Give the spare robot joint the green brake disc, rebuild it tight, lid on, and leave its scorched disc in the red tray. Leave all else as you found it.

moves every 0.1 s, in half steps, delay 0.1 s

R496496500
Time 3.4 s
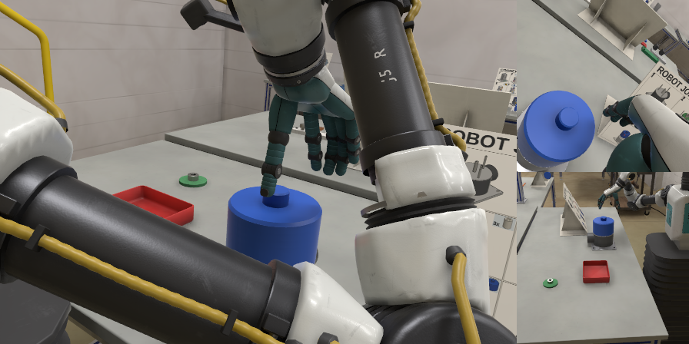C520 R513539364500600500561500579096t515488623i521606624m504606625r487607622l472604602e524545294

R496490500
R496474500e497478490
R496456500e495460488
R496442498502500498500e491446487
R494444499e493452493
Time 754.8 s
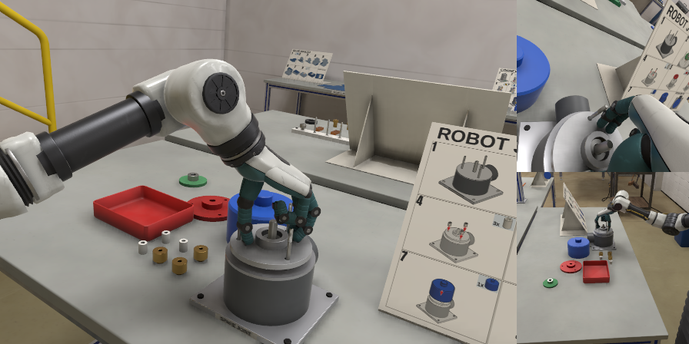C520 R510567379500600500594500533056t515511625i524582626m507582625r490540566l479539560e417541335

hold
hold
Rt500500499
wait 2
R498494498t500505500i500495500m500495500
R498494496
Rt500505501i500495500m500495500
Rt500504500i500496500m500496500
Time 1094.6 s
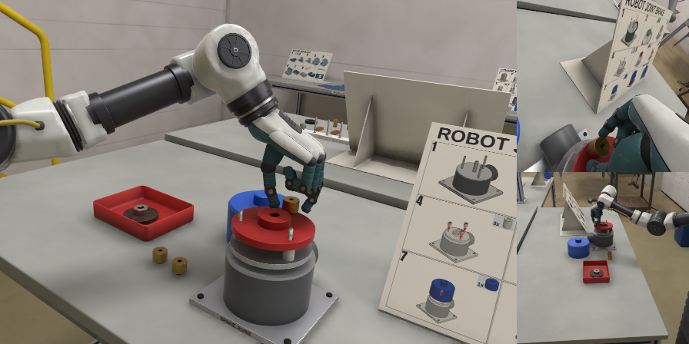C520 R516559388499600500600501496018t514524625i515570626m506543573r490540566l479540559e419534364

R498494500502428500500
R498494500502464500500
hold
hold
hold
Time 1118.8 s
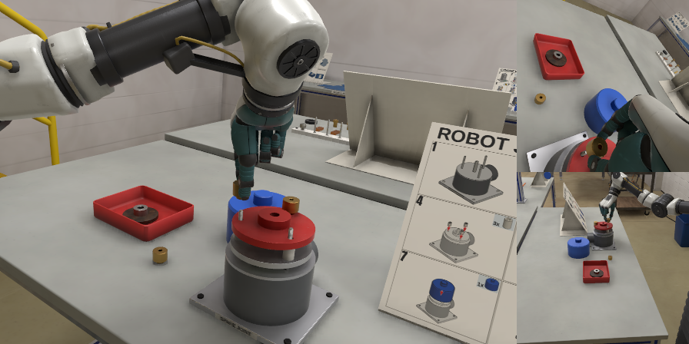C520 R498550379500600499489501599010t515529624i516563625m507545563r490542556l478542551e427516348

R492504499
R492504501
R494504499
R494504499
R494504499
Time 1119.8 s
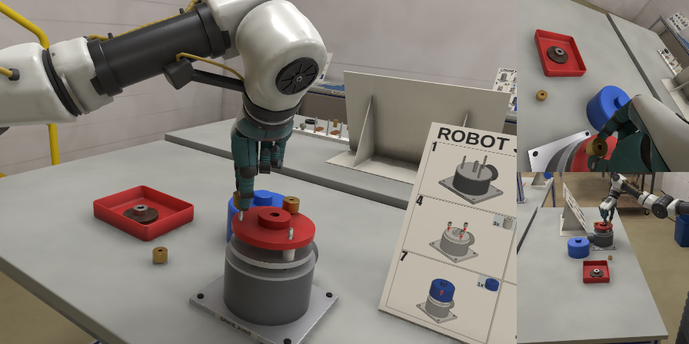C520 R498554379500600499489501599010t515529624i516563625m507545563r490542556l478542551e427517347

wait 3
R492496501
R492498501
R492500499
R492500499
hold
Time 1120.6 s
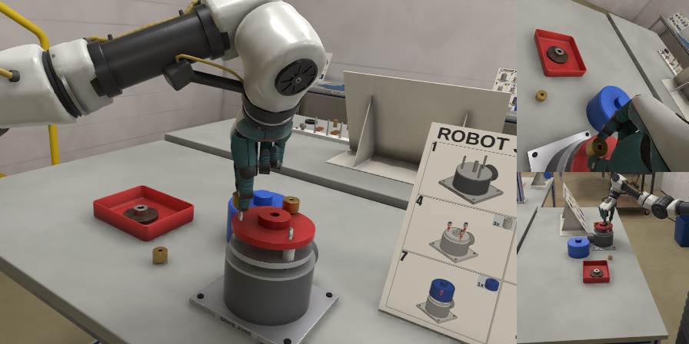C520 R498554380500600499489501599010t515529624i516563625m507545563r490542556l478542551e427518347

R492498501
hold
R494498501
R494500501
hold
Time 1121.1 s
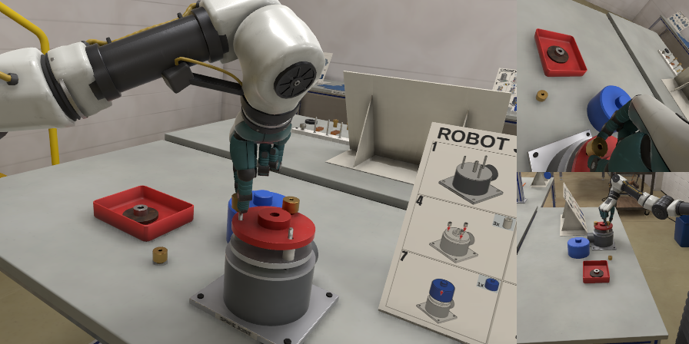C520 R497555380500600499489501599010t515529624i516562625m507545563r490542556l478542551e426518347

R492500499
hold
R494498499
R494498499
R494498501
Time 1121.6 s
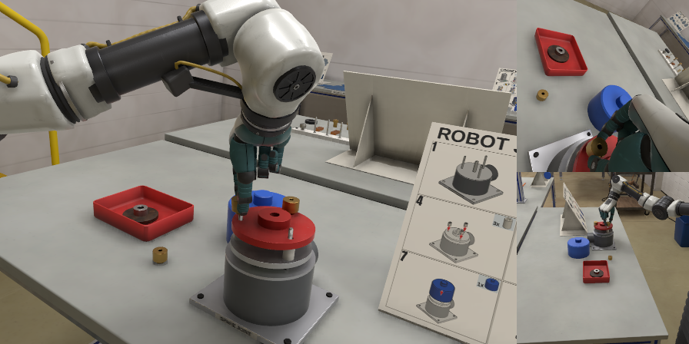C520 R497556380500600499489501599010t515529624i516562625m507545563r490542556l478542551e426519347

R494500499
hold
R494500499
R494500499
R494500501
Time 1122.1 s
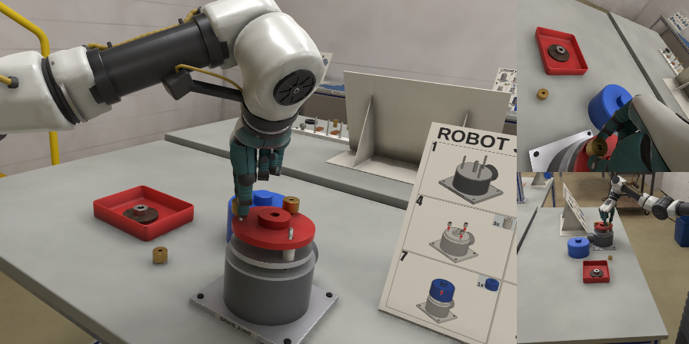C520 R497557380500600499489501599010t515529624i516562625m507545563r490542556l478542551e426519347

hold
R494498501
R492494499
hold
hold
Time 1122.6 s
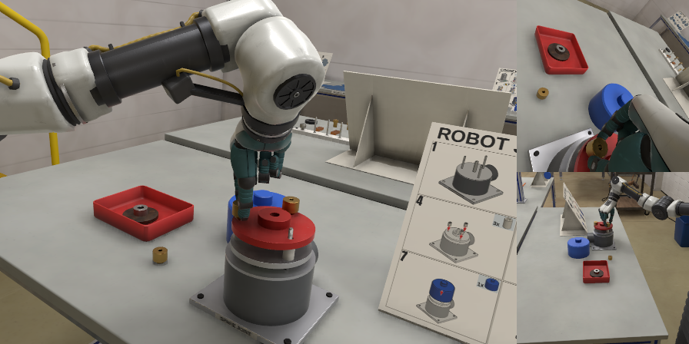C520 R498557380500600499489501599010t515529624i516562625m507545563r490542556l478542551e426519347

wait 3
R492496501t501512497i501491497r500501499
hold
R494498501500508500500
R494498501500526500500
R494500499500542500500
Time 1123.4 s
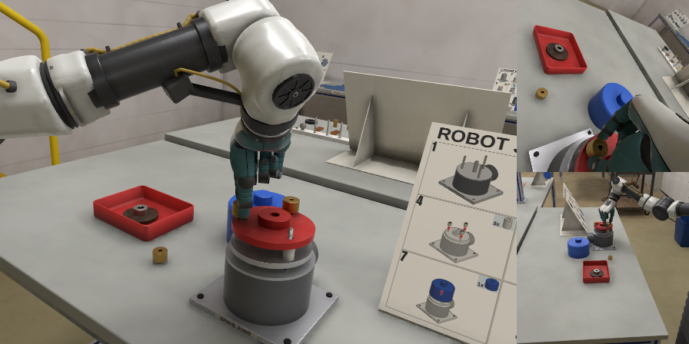C520 R498558380500600499493501600010t515529624i515562625m507545563r490543556l478542551e426520346

R494500499500548500500
R496498498500548500500
R496498500500550500500
R496498500502550500500t504511497
R496496500502550500500
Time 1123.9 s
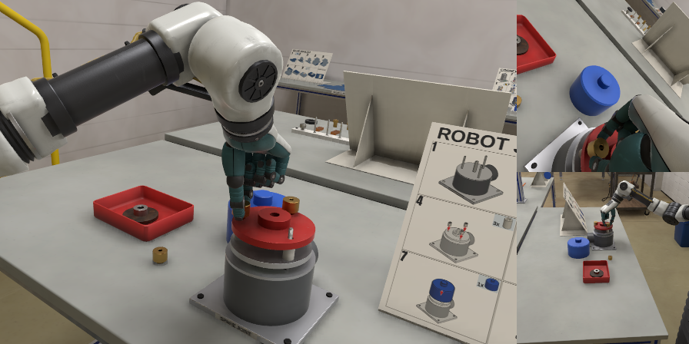C520 R498558380499600499533501594010t513529624i515563625m507545563r490543556l478542551e422529330

R496496498500550500500
R496498500500550500500
R496498500500548498500
R496496500500548498500
R496496500500542500500
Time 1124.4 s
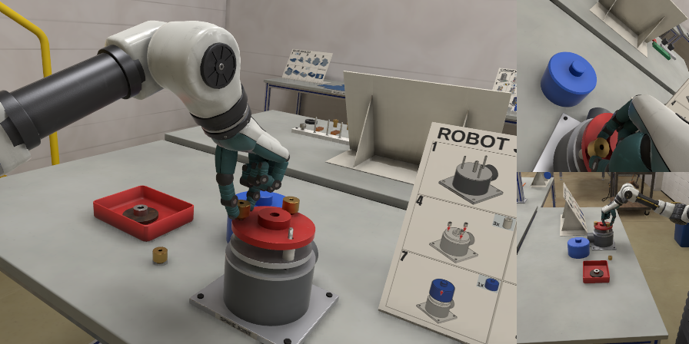C520 R498558380500600500569501573009t514530624i515563625m507545563r490543556l478542551e418531319

R496496500500524500500
hold
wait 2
Rt505511497
hold
hold
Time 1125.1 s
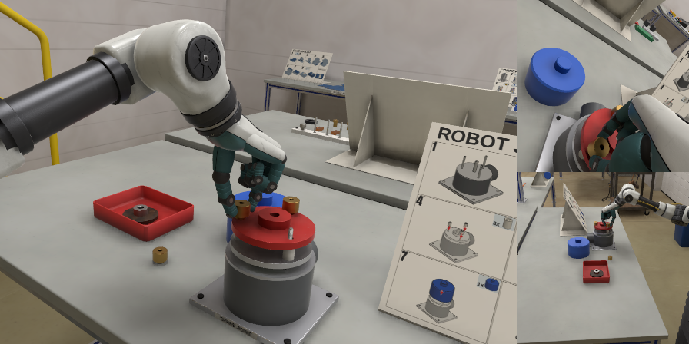C520 R498558380499600500578501562009t514530624i515563625m507545563r490543556l478542551e417532318

Rt504510498
Rt502504499i501496499
Rt500499500i500501500
Rt500497500i500503500
Rt500496500i500504500
Rt500496500
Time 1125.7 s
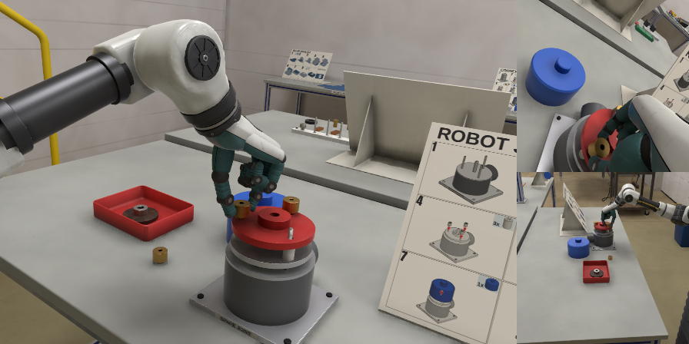C520 R498558380499600500578501562012t514528624i515565625m507545563r490543556l478542551e417532318

Ri500503500m500499502r500499502l500499501
Rt501498500m500499506r500499504l500499503
Rm500498507l500499503
Ri500501500m499499507r500499506l501499505
R494496501m499500505
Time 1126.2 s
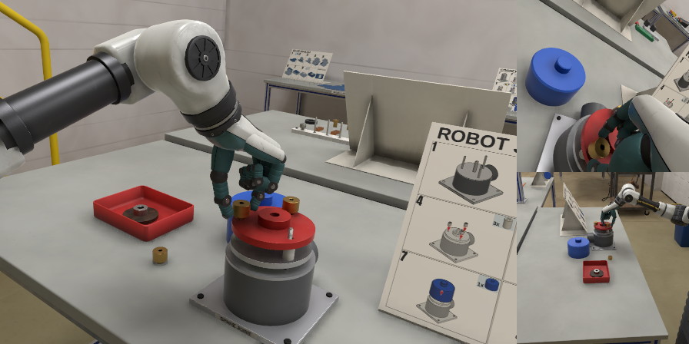C520 R498558380499600500578501562017t514524624i515569625m507543568r490542559l478540553e417532319

R494496501500476500500m500500502r500500504l500500503
R494496501500444500500m500501502r500500502l500500502
R498496498500420500500m500501502r500500502l500500502
R500496498500414500500r500499502l501499502
R498496500502414500500
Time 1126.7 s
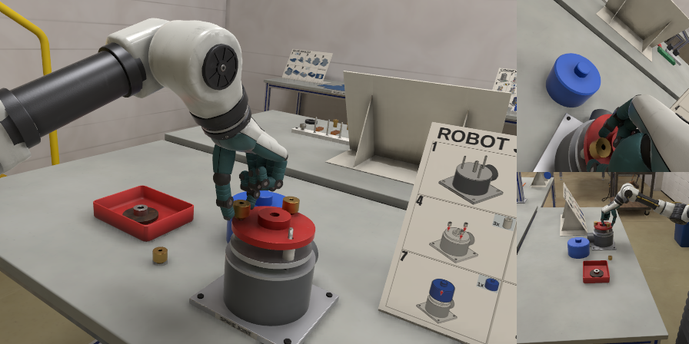C520 R497558380499600499556501583018t515524624i515570625m506543573r490541565l479540558e419530321

R496496502502426500500
R494496503500442498500
R496496498498450498500
R494496499500454500500
R492494501500468500500
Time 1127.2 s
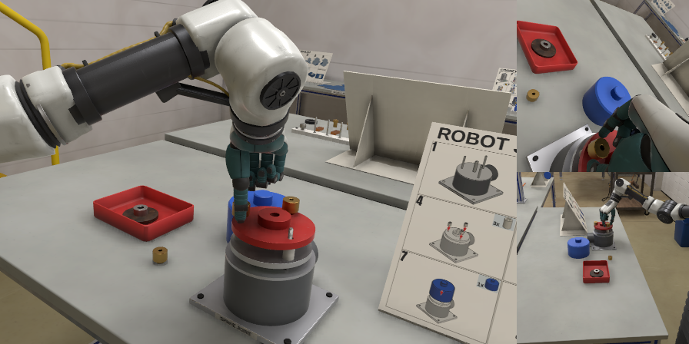C520 R497558380500600500500500600018t515524624i515570625m506544574r490540566l479539559e425524341

hold
R494496497
hold
hold
hold
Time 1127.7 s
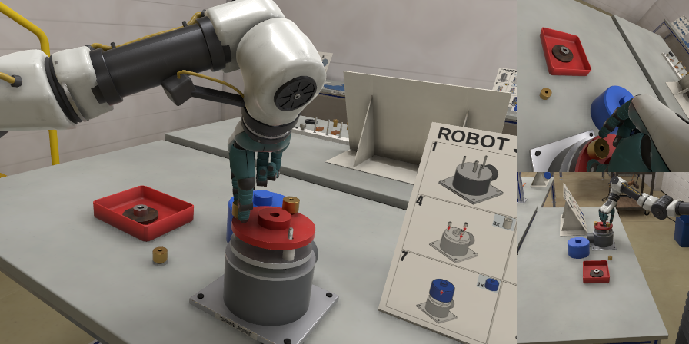C520 R497558380500600500486500599018t515524624i515570625m506544574r490540566l479539559e426518348

Rt501503500i500496500
hold
Rt500503500i500496500
Rt500503500i500496500
Ri500496500
Rt500500501
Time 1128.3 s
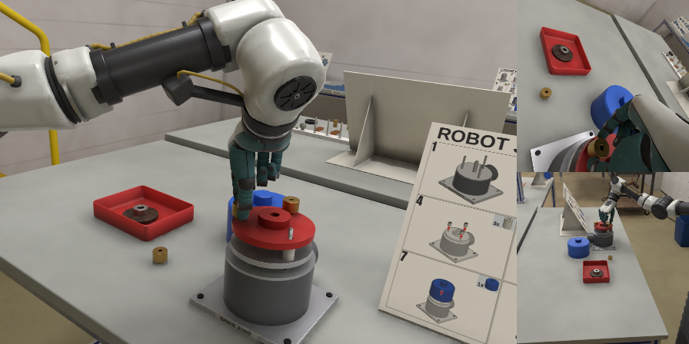C520 R497558380500600500486500599013t515527624i515566625m506544574r490540566l479539559e426518348

Rt500502500i500497499
Rt501508498i501492497m500500497r500500497l500500498
Rt501513496i502488496l500500497
Rm500500497
Rt501513497i502488497m500500497r500500497l501500497
Rm500500497
Rm500500497r500500497l501501498
R494496499500516500500i501488496m500500497r500500497l500500498
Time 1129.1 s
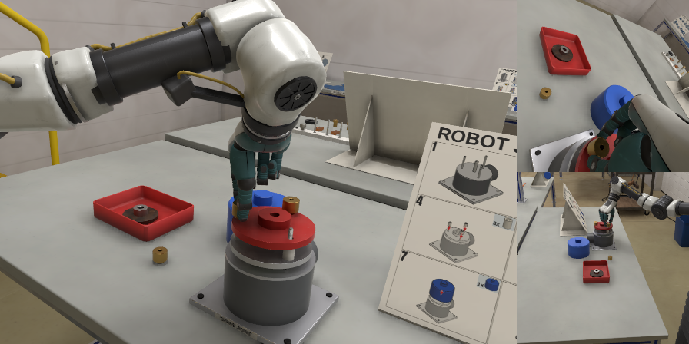C520 R497558380500600500486500599009t516529624i516562625m506544569r491540561l480539555e426518348

R494496499500532500500
R494496497500544500500t501513496m500500497r500501497l500500498
R494496497500546500500
R496496498500554500500m500500497r499501498l500501499
R496496498500570500500
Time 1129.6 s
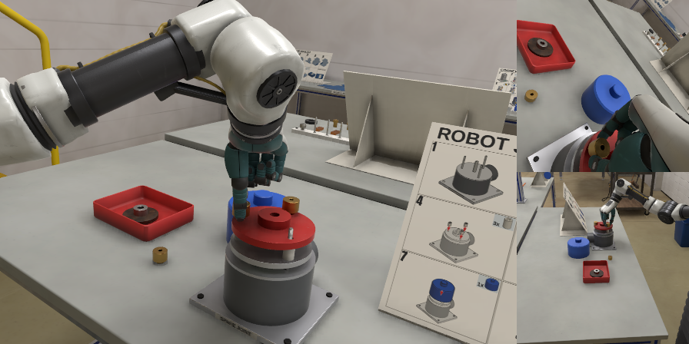C520 R497558380500600499511501599009t514530624i515563625m507544565r491541558l479539552e423527335

R496496498500584500500
R496494500502588498500i502487496m500501499r500501499l500501499
R496494500502586498500
R496494500502562498500
R496494500500532500500t504511497r500502499l500501500
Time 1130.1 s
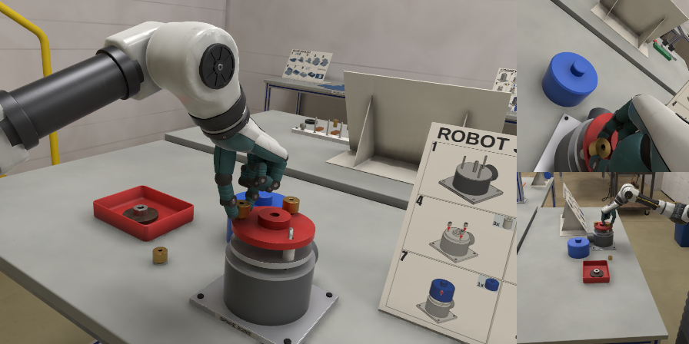C520 R497558380499600500570501571009t513530624i515563625m507545563r490542556l479541551e417531318

hold
hold
Rt504509498i502488497
R496494500t501504499i501495499
Rt500499500i500501500
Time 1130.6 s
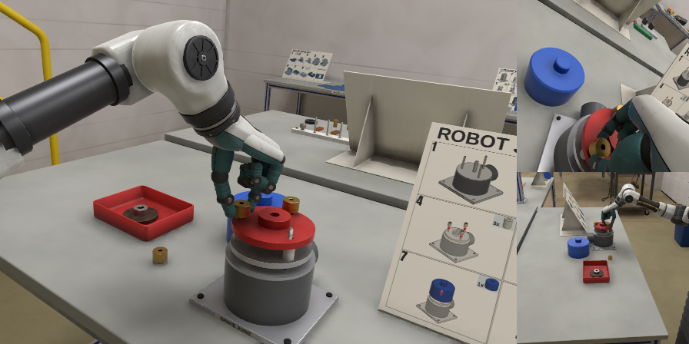C520 R498558380499600500580501561009t514530624i515563625m507545563r490543556l478542551e417532318

Rt500497500i500503500
Rt500495500i500504500
hold
Ri500503500m500499503r500498502l500499501
Rt501499500m500499507r500499503l501498505
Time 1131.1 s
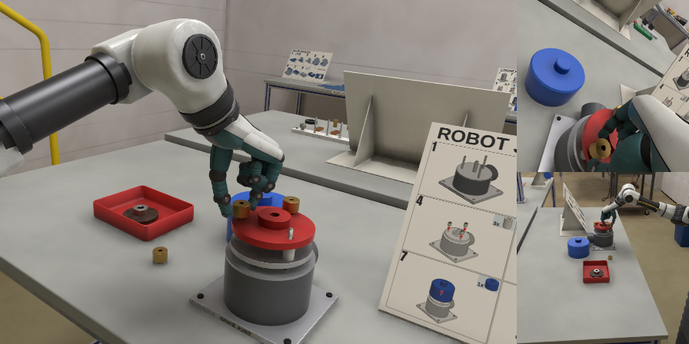C520 R497558380499600500580501561016t514525624i515568625m507545563r490543556l478542551e417533319

Rm500498507r500498507l500499503
Rt501499501i500501500m500499507r500500505l501498504
R496494498500498500500m500500502r500499502l501498503
R496494498500472500500m500500502r500500502
R498496496500440500500m500500502l500500502
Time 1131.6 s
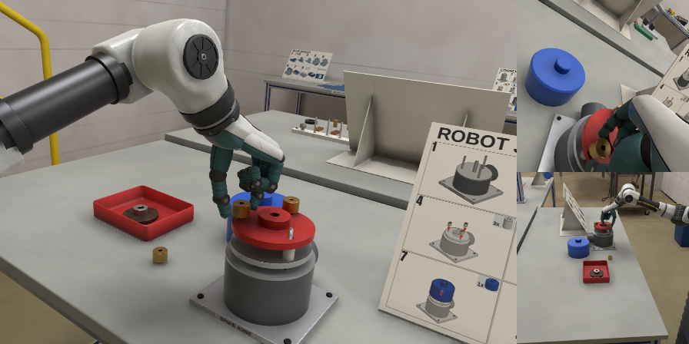C520 R497558380499600500578501562018t515524625i515570625m507543571r490541562l479538557e417533319

R500496496500418500500r500500502
R500496498500412500500r500500502l500500501
R498496502502414500500m500501501l500500501
R496496504502428498500
R494496503500444498500r500499501l500501501
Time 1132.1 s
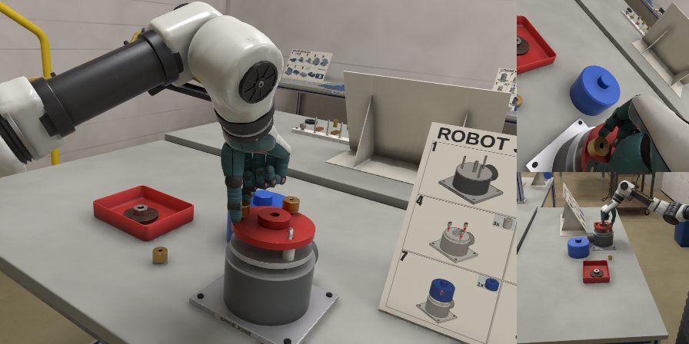C520 R497558379499600500522500598018t515524625i515570625m507543574r490541565l479538559e421529329

R494496499498454498500
R494496497500456500500
R494496499500466500500
hold
hold
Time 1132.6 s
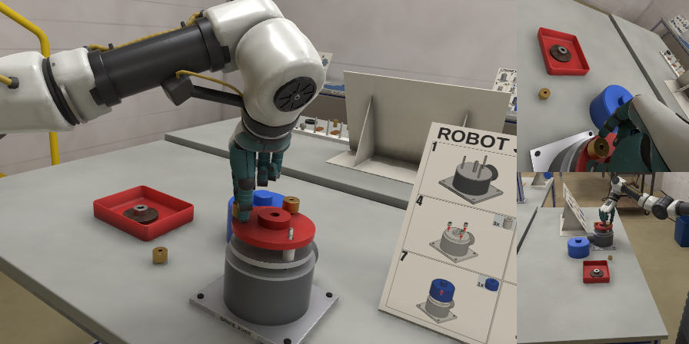C520 R497558380499600500486500599018t515524625i515570625m507544574r490540566l479539560e426519347

hold
hold
hold
Rt501506500i500495500
R492496501
Rt500506500i500495500
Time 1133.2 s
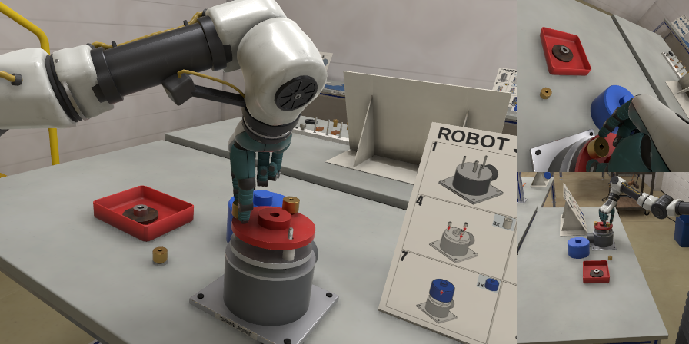C520 R497558379500600500486500599017t515525625i515569626m507544574r490540566l479539560e427518348

Rt500503499i500498499
Rt500507498i500494498m500500499r500500499l500500499
Rt501509497i501492498m500500497r500500497l501500497
Rt501507498i501494499
Rt500508498i501494499m500500497r500500497
Rm500500497r500500497l500500498
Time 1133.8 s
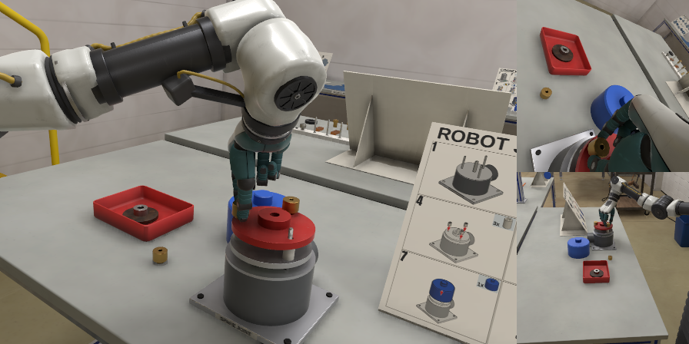C520 R497558379500600499486500599010t515529624i515564625m507544572r490540563l479539557e426518348

Rm500500497l500500498
R494494499500504500500m500500497r500500497l500500498
R496494498500520500500m500500497r500500497l500501498
R496496498500536498500
R494496499500544498500m500500497r499501498l500501498
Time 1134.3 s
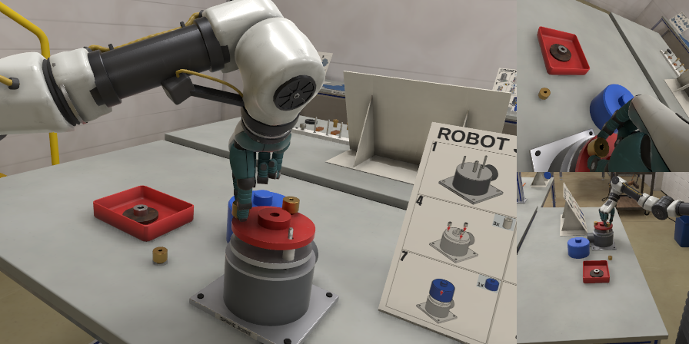C520 R497558380499600499491501600010t515529624i515564625m507544567r491540559l479540554e426520346

R492494499500546500500t500506499i500496499m500501498
R496494498500558500500t502506499r499502499l500501499
R496496500500574500500
R496496500502586500500
R496496500502590500500m499500501
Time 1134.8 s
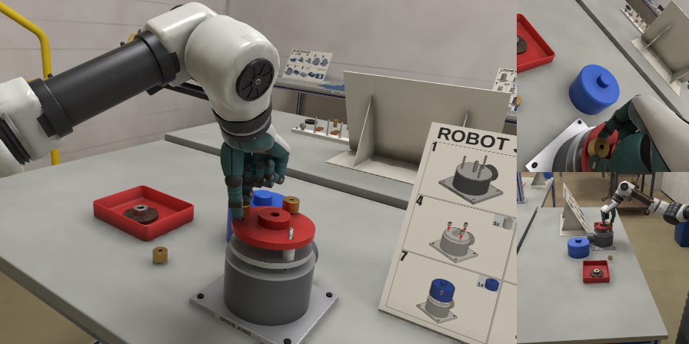C520 R497558380500600498537502593010t514530624i515564625m507545564r490542557l478541552e420530326

R496496500502582500500t502506498i501494498
R496496502502552500500t502508498i501492498m500500499
R496496502502522500500t503509498i502490497r500501499l500500499
R498496500500504500500t502507498i501492498
Rt503506499i501494499
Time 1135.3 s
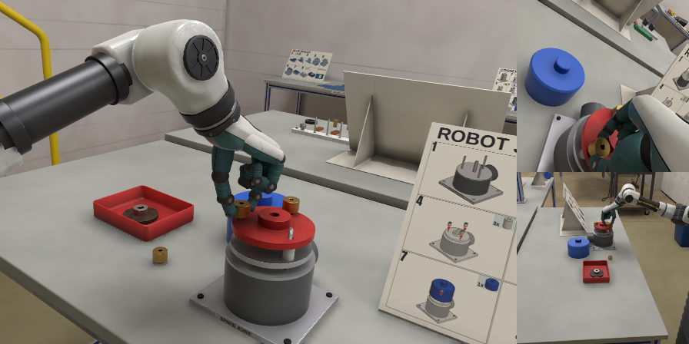C520 R498558380499600500580500561009t514530624i515564625m507545564r490542557l478541552e417532318

Rt502505499i500496499
Rm500500501l501500501
R496496500r500500501
Rt501504499i500497499
Rt500501500i500499500m500500499r500500499l500500499
Rt500499500i500501500m500500499r500500499
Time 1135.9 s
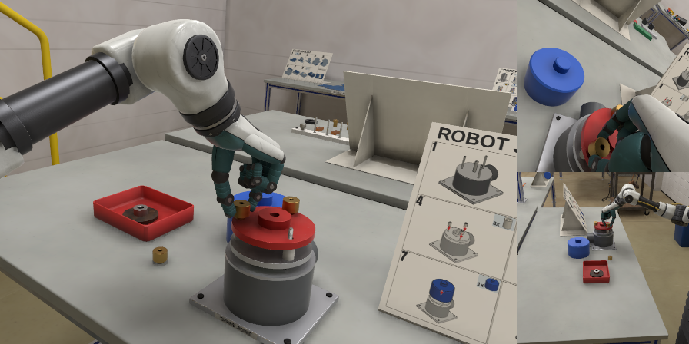C520 R498558380499600500579501561011t514529624i515565625m507545564r490543557l478541552e417532318

Rt500496500i500503500
Rt500495500i500504500
hold
Rt501497500m500499505r500499502l500499501
Ri500501500m500500506r500498506l501498505
Ri500501500m500500506r500500505l500499504
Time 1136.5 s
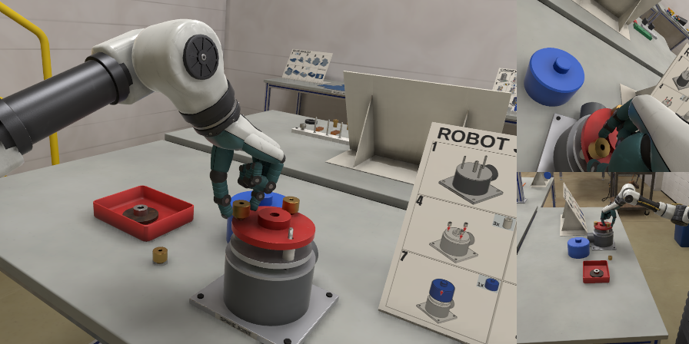C520 R498558380499600500579501561017t514524624i515569625m507544566r490542557l478541552e417532318

Rr500499503l500499503
R496496498500492500500m499500502r500500502l500500502
R496496498500462500500m499500502r500500502
R496496498500432500500r500500502l501500502
R498496498500416500500m500500502r500500502
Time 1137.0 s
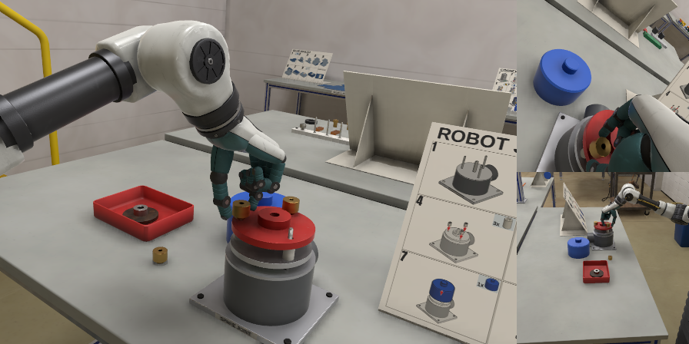C520 R497558380499600499569501573019t515524624i515570625m506544571r490541563l478539557e417531318

R498496500500412500500m500500502r500500502l500500502
R498496502500418500500m500500502r500500502l500500502
R496496504502434498500m500500502
R494496503500446498500r500499501
R494496499500452498500
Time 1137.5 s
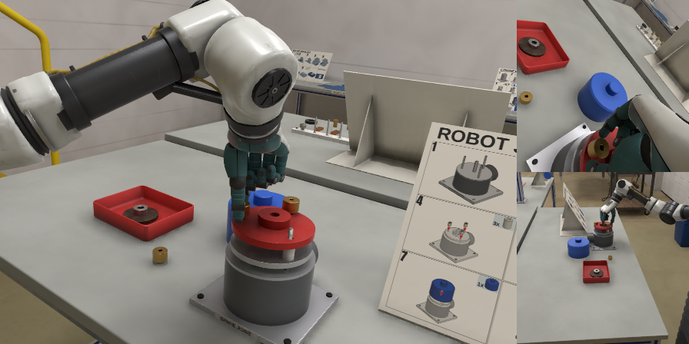C520 R497558380500600500510500600019t515524624i515570625m506544574r490541566l479539559e423527334

R494494499500456500500
R494496499500474500500
hold
hold
hold
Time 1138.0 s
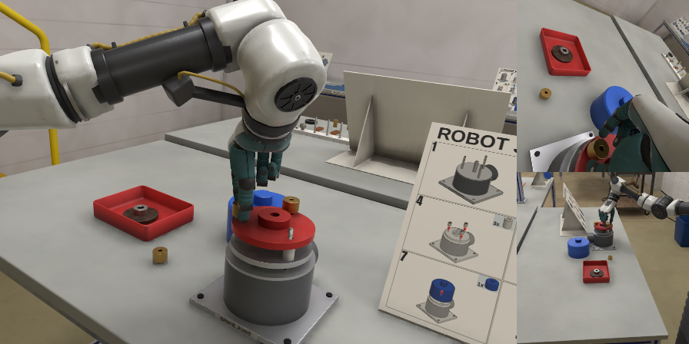C520 R497558380500600500485500599019t515524624i515570625m506544574r490540566l479539559e426518348

hold
Rt500502500i500498500
R492496501t500505500i500495500
hold
Rt500504500i500495500
Rt500502499i500498499
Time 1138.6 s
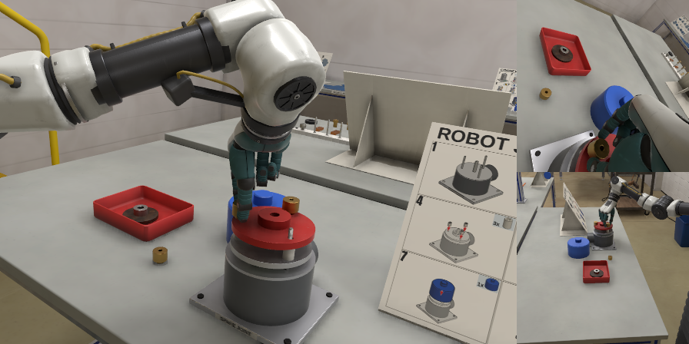C520 R497558380500600500486500599014t515527624i515567625m506544574r490540566l479539559e426518347

Rt501506498i501494498m500500499r500500498l500500499
Rt501509498i501492498m500500497r500500497l501500497
Rt501506499i501495499
Rt500507499i500495499m500500497r500500497
Rm500500497r500500497l500500498
Rt500508498i500494498m500500497l500500498
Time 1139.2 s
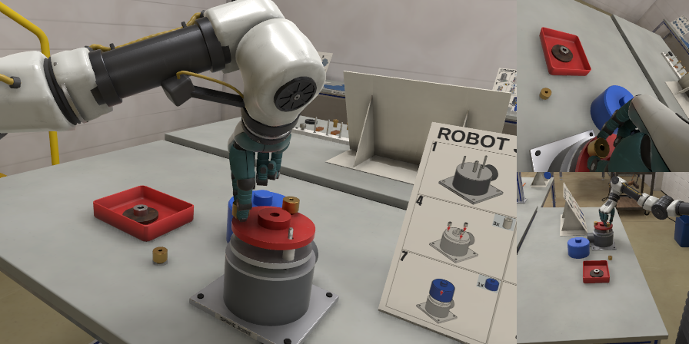C520 R497558380500600500486500599011t515528624i516563625m506544571r490540563l479539557e426518347

R496496498500512500500t500509498i501493498m500500497r500500497l500500498
R496496498500530500500m500500497l500501498
R496496498500544498500m500500497r500501497l500501498
R494496499500546500500t501510497i501492498m500500497l500501498
R496496498500552500500t502511498i501491498m500500497r500501498l500501498
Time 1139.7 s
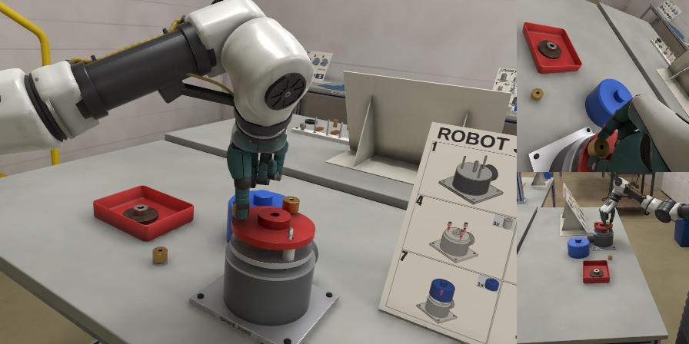C520 R497558380500600499503501600010t514529624i515563625m506544566r490540559l479540553e424525339

R496496498500568500500t503512497i501489497r500501498
R494496499500582500500i502488497m500501498l500501499
R494496501502588500500t503513496i502487496r500501499
R496496500502588500500r499502499
R496496502500566500500
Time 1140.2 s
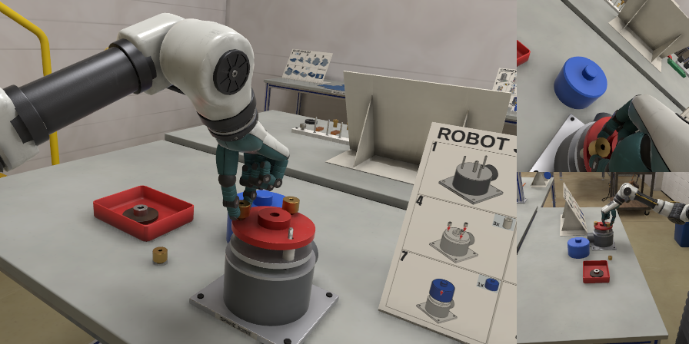C520 R497558380499600499558501581009t514531624i515564625m507545563r490542556l478542551e418530320

R496496502500534500500
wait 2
Rt504511497i502488496
Rt502505499i501495499
Rt500499500i500501500
Rt500497500i500503500
Rt500496500i500504500
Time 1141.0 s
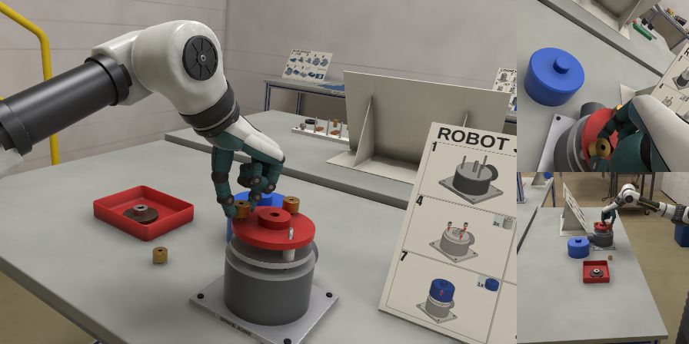C520 R498558380500600500580500560010t513530624i515564625m507545563r490543556l478542551e417533318

R498496498t500496500
Rt501497500m500499502r500499502l500499501
Rt501498500i500502500m500499506r500498504l501498503
Rm500498507r501497505l501497504
Rt501499500m500499507r500499506l501499505
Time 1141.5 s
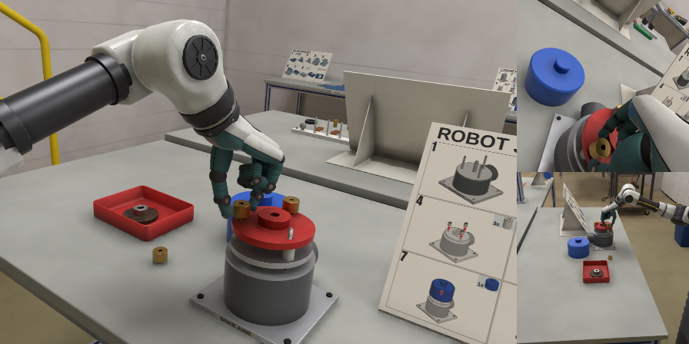C520 R497558380499600500580501561017t514525624i515568625m507544565r490542558l478541552e417533318

Rm500500503
R496496500500476500500m500500502r500500504l500499503
R496496498500442500500m500500502r500500502l500500502
R498494496500418500500r500500502l500500502
R498494498500412500500m500500502
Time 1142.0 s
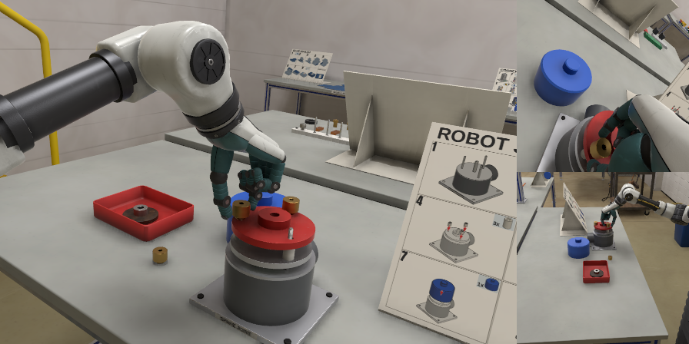C520 R497558380499600499568501573017t514524624i515570625m507543572r490540565l479539558e418531319

R498496502500414500500m500501502
R496496504502428498500
R494496503502442498500
R496496498500450498500
R496496498498454500500
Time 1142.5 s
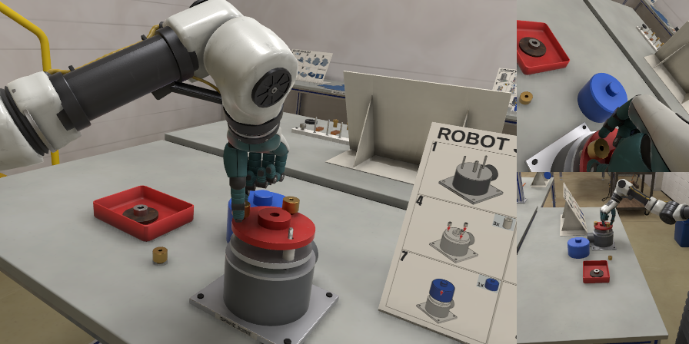C520 R497558380500600500509500600018t514524624i515570625m507544574r490541566l479539559e423527336

R492496501498466500500
hold
hold
R494494497500500500500
hold
